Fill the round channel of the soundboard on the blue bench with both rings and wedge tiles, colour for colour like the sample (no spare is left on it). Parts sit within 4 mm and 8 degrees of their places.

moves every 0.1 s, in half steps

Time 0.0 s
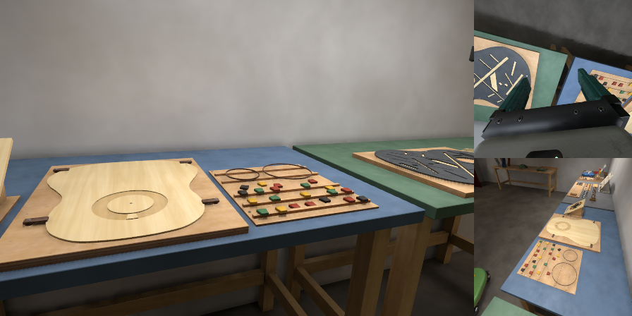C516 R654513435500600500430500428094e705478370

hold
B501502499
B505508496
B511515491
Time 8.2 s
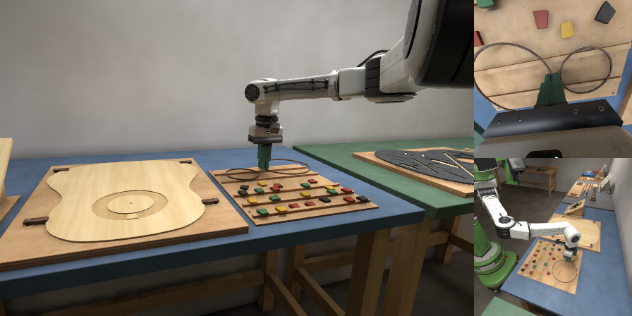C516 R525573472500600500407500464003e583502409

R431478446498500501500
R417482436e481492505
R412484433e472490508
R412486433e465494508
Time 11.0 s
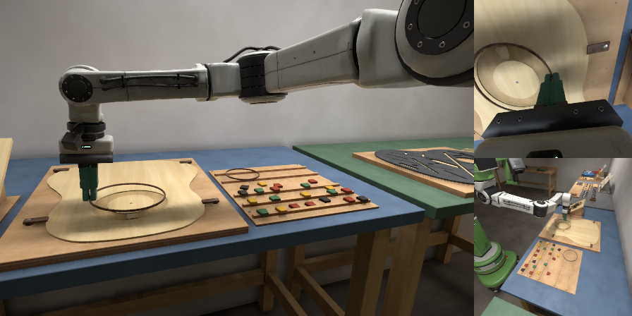C516 R428571397496600498407496464003e516505402

R494522502
R496522501
R500512500
R503504500
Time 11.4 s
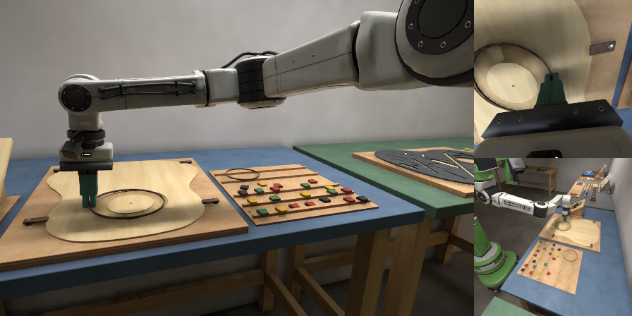C516 R427575397496600498407496465003e515508401

R504502502
R505502503
R504502502502498499500
R503502500502498496500
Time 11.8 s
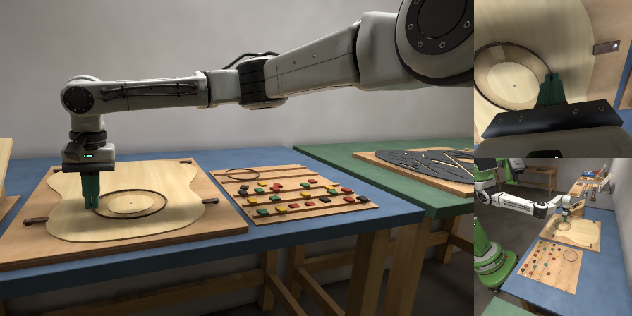C516 R428576397497600499407497464003e516508401

R502502499502500496500
R500502500502500496500
R498502501
hold
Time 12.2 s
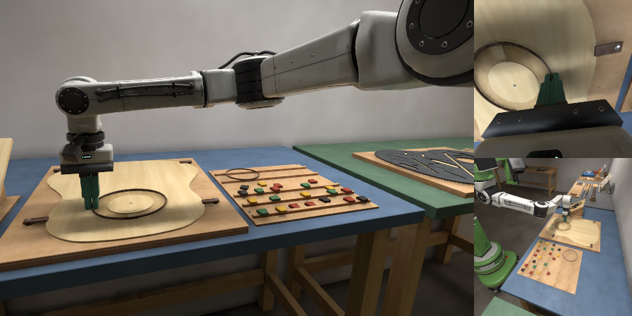C516 R428576397499600500407499463003e514508401

hold
R500500500500502500515
R500500500500502500513
hold
hold
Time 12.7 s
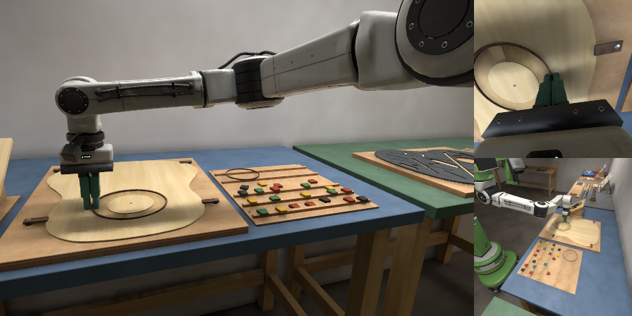C516 R428576397500600500407499464010e514508400

hold
hold
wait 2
R501490502
R505480503e505482506
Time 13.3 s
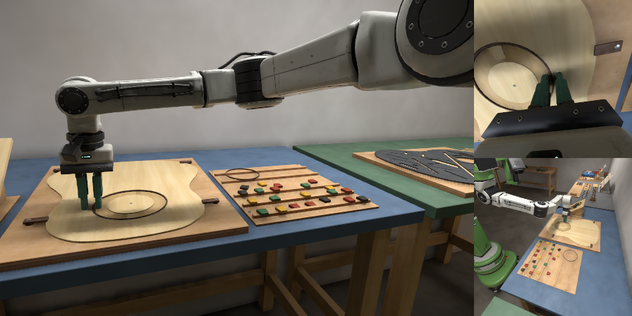C516 R428576397499600500407499464016e514508401

R519474516
R534474531
R554476549
R569480563e568484531
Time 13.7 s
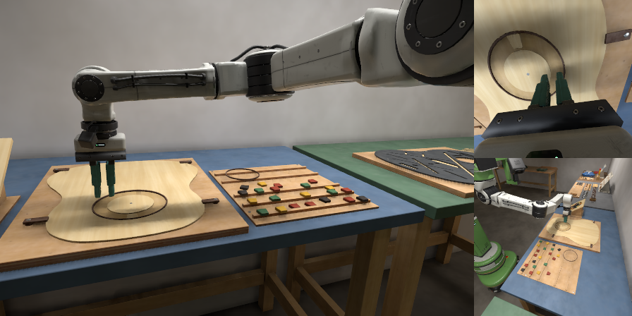C516 R435570404499600500407499464016e521504405

R578484573
R580488576
R580490576
R581492578e571492516
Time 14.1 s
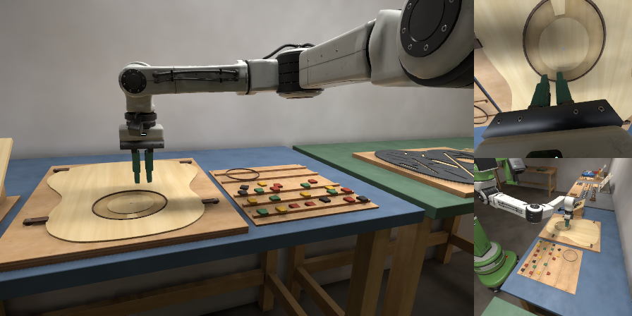C516 R452568420499600500407499464016e538503410

R584494578e571488513
R587496581502500499500e569488510
R587498581
R584498581
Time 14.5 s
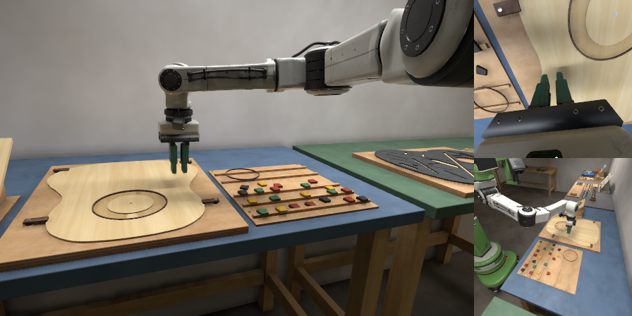C516 R470567437499600500407500464016e553501413

R586502580
R587506578e550496500
R584508575e540494501
R574508569e528500500
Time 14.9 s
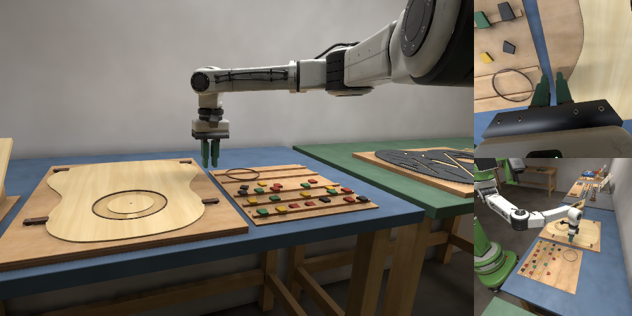C516 R488568454500600500407500464016e563500413

R558510553e520504499
R544512539
R528512524
R514512514
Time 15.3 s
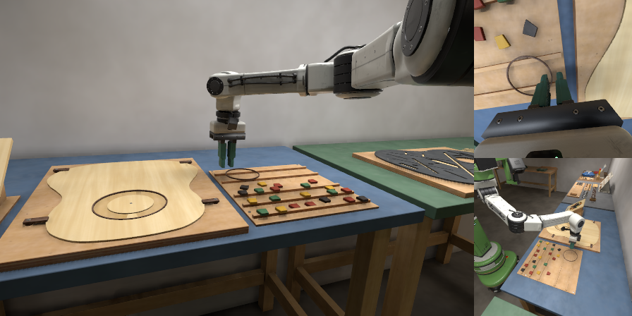C516 R498571463500600500407499464016e567502412

R505508506
R501506502
hold
hold
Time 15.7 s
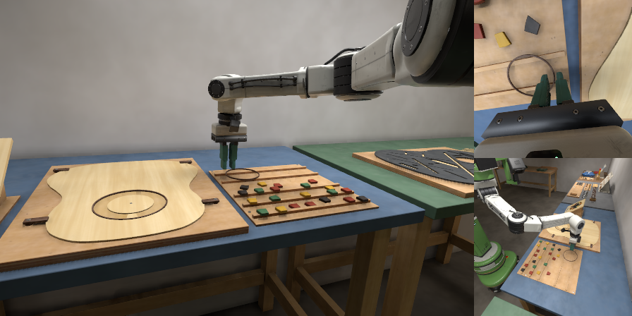C516 R499572464500600500407500464016e567503412

hold
R497512500
R496526501
R497528500
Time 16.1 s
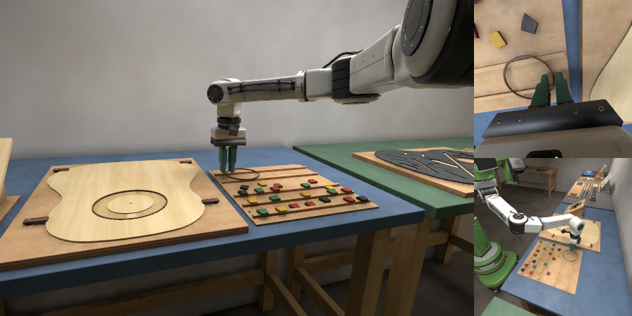C516 R498575464500600500407500464016e566504412

R500520500
R500512500
R499506498
R499502498
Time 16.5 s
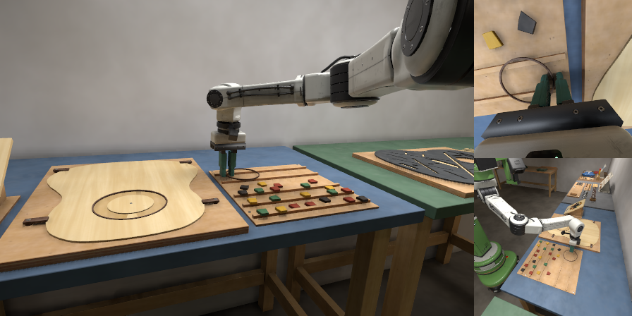C516 R498578464500600500407500464016e565506412

hold
R500500500500500500484
hold
hold
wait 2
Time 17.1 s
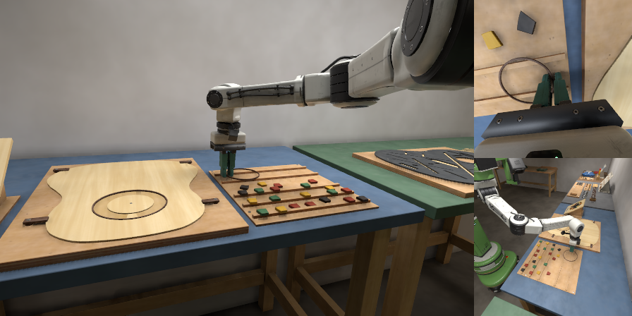C516 R498578464500600500407500464012e565506412

hold
hold
hold
hold
hold
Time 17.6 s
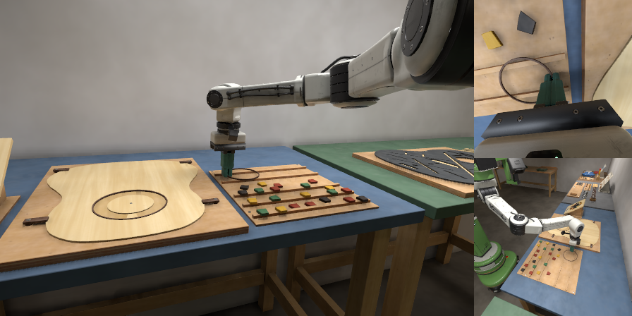C516 R498578464500600500407500464004e565506412

R500490500
R499478498
R490468488
R474466472e500476503
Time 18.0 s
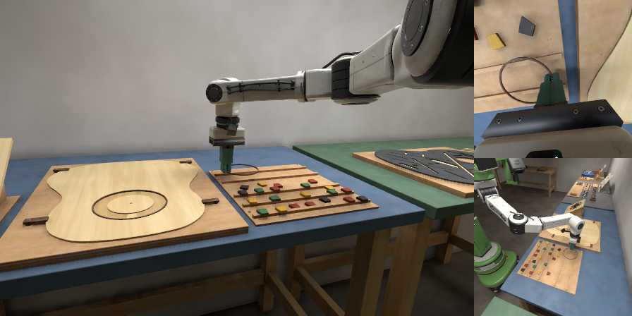C516 R497574463500600500407500464004e566505412

R453470453e490478503
R436476436498498501500e481488503
R428482427e473496502
R428484424498500501500e472498500
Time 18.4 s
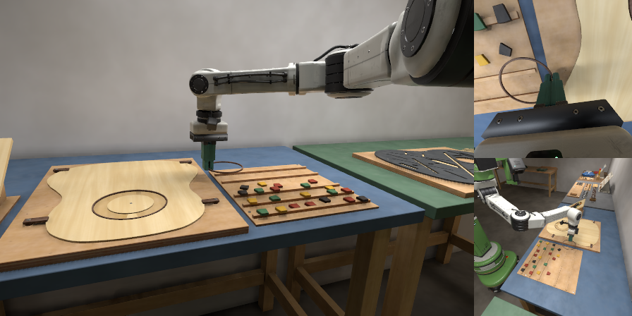C516 R483569449499600500407499464004e562502413

R427488423e466500500
R427494423498500501500e460502499
R424496423e453504497
R424496423500500503500e448504497
